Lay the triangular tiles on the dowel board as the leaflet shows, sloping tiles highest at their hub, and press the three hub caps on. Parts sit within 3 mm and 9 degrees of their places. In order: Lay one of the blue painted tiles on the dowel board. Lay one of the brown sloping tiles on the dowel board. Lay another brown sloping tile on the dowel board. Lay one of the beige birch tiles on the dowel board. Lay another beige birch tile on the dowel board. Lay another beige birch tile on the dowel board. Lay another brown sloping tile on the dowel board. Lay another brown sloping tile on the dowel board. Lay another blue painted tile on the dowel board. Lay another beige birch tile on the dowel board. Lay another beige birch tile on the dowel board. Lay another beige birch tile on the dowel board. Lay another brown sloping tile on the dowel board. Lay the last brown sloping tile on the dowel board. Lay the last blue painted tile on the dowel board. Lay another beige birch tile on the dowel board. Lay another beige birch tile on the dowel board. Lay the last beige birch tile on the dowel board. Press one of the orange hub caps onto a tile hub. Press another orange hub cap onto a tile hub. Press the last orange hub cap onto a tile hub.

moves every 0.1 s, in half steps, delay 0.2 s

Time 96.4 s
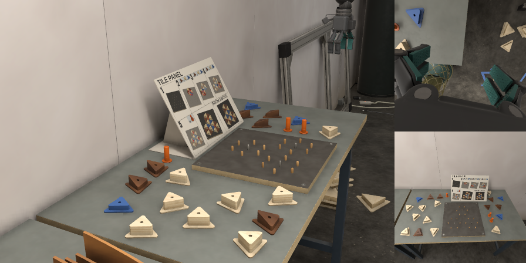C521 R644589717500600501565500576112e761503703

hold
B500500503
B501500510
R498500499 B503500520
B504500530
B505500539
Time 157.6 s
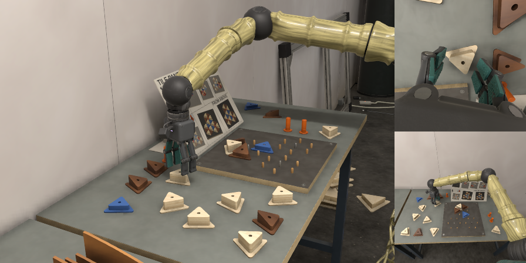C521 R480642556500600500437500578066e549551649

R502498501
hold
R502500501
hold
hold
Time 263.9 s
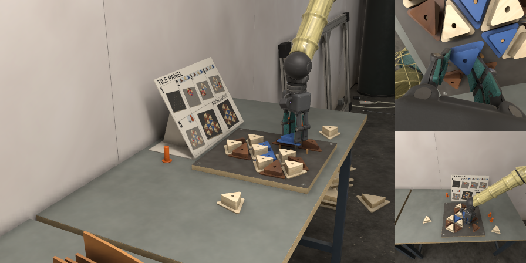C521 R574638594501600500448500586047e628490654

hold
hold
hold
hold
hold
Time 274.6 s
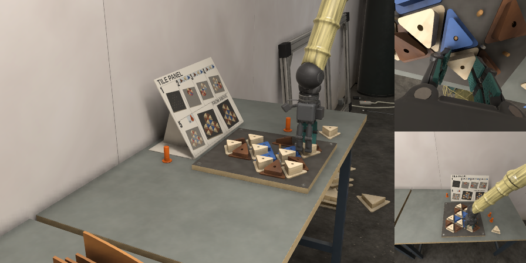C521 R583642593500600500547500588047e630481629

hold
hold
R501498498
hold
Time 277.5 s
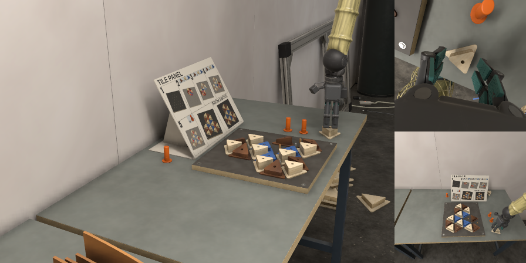C521 R618644646500600500528500596066e651471664

R500516500
R501506498
hold
hold
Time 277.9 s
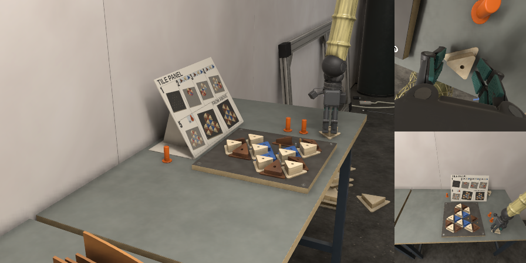C521 R617647646500600500528500596066e646474661

R500500500500500500468
hold
hold
hold
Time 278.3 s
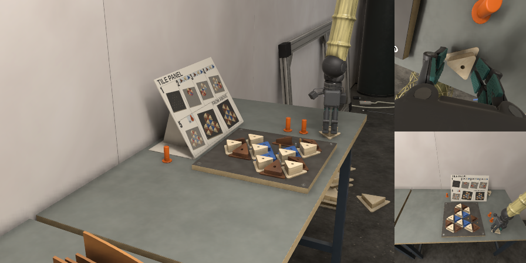C521 R617647646500600500528500596047e646474661

hold
hold
R498476499
R495448497500502500500
R485426487500506500500
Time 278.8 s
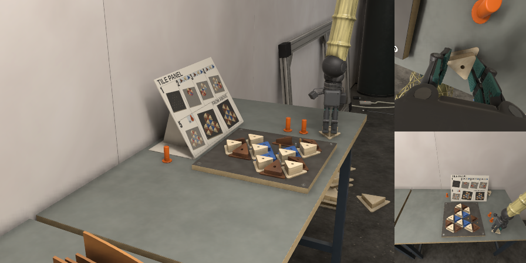C521 R617645646500600500528500596047e649473662

R469418475501508498500e568472536
R446432459501508498500e538484519
R431452449500508500500e501498498
R421472442500508500500
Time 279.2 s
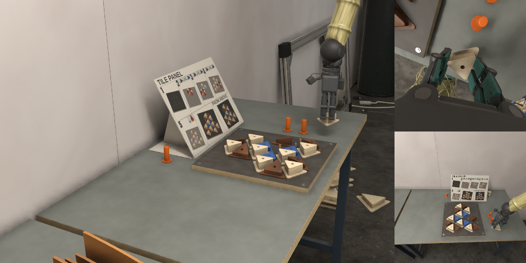C521 R611629641500600500533500594047e661466668

R419486438500508500500
R418496436499508502500
R418500436499508502500e447526467
R419502438499508502500e446530469
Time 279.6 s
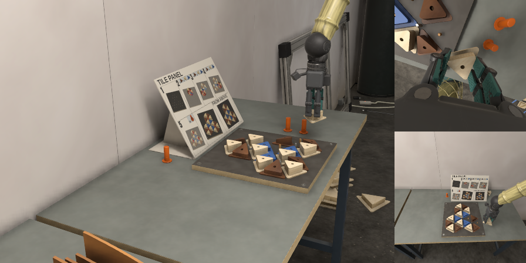C521 R593625627500600501539499592047e653469661

R418504439499506502500e447530460
R416508438499508502500
R421516439499508502500
R434530448499506502500
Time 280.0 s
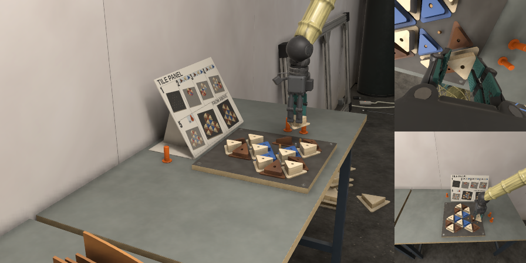C521 R573626612501600500545499589047e641476652

R447542460499506502500
R467544477
R487536491e475526490
R498520499e488512499
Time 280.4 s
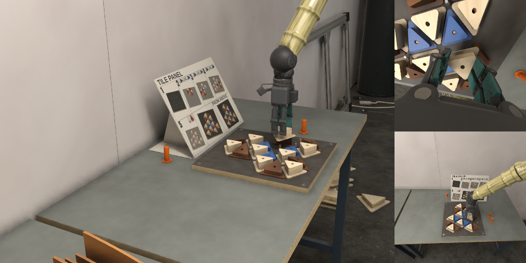C521 R563635604501600500548500588047e630484643

Re497502500
hold
hold
hold
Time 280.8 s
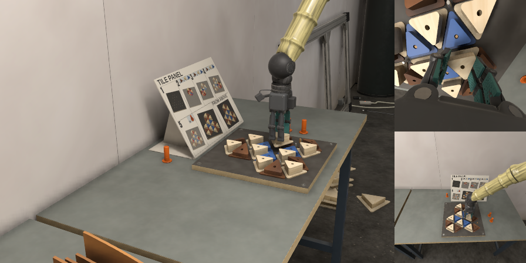C521 R563636604500600500548500588047e628486643

R501504498
R501510498
R500516500
R500516500
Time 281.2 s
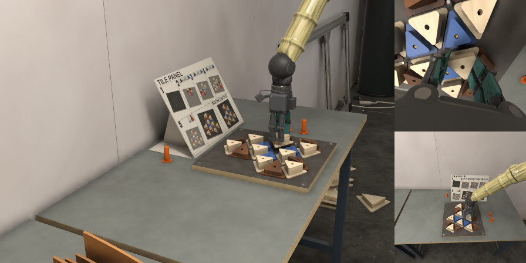C521 R563638604500600500548500588047e627486642

R500516500
R501514498
R501512498
R500508500
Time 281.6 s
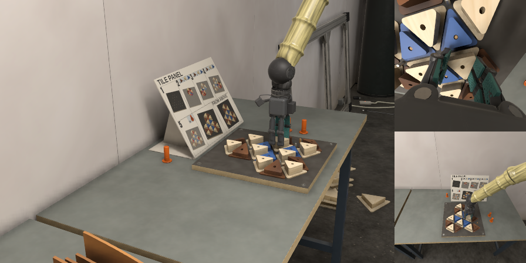C521 R563641604500600500548500588047e626488641

hold
hold
R501500498500500500510
R501500498500500500506
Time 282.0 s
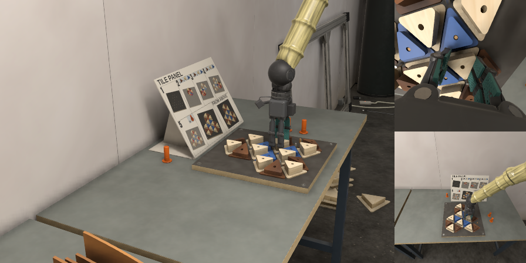C521 R563642604500600499548501588047e625489641

hold
R500500500
hold
hold
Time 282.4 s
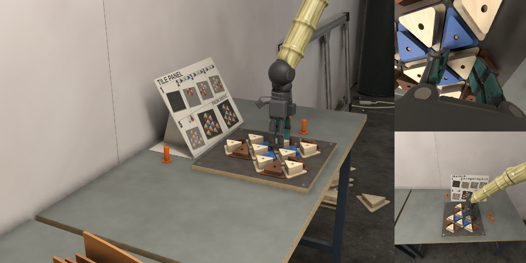C521 R563642604500600499548501588053e625489641

hold
R500476503500498500500
R501454513500492500513e525478527
R506450543500482500500e533478560
R509460577500472500500e537486585
R506474598500468500500e536498597
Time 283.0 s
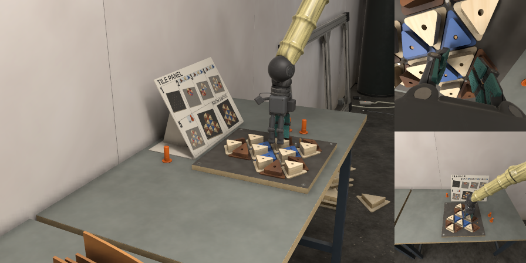C521 R563636606500600499544501590065e630485648

R506486602500468500500e534508600
R503492603500468500500e532516596
R500496600501468498500e531522591
R495498600503468500500e531528588
